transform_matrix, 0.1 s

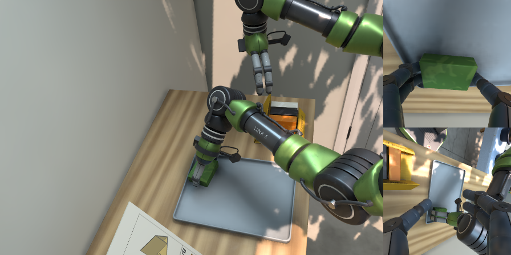R 640 39 220, -49 42 -76, -58 50 64, 51, tips 0 -35 145, 12 34 146, -12 34 146. L 689 238 28, 26 9 -96, -35 94 0, 76, tips 0 47 145, 12 -46 146, -12 -46 146. Base. Camera 219 551 774, 59 -38 -71, -67 -73 -16
right matrix: -0.648 -0.583 -0.490 0.640 -0.761 0.495 0.418 0.039 -0.001 0.645 -0.765 0.220; gripper: 0.051; thumb: 0.000 -0.035 0.145; index: 0.012 0.034 0.146; middle: -0.012 0.034 0.146
left matrix: -0.902 -0.346 0.257 0.689 -0.333 0.938 0.092 0.238 -0.273 -0.002 -0.962 0.028; gripper: 0.076; thumb: 0.000 0.047 0.145; index: 0.012 -0.046 0.146; middle: -0.012 -0.046 0.146
base: 0.000 0.000 0.000

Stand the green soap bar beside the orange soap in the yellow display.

right matrix: -0.648 -0.583 -0.490 0.640 -0.761 0.495 0.419 0.039 -0.001 0.644 -0.765 0.220
left matrix: -0.906 -0.321 0.277 0.689 -0.309 0.947 0.087 0.238 -0.290 -0.007 -0.957 0.057; gripper: 0.060; thumb: 0.000 0.025 0.143; index: 0.012 -0.027 0.145; middle: -0.012 -0.028 0.145
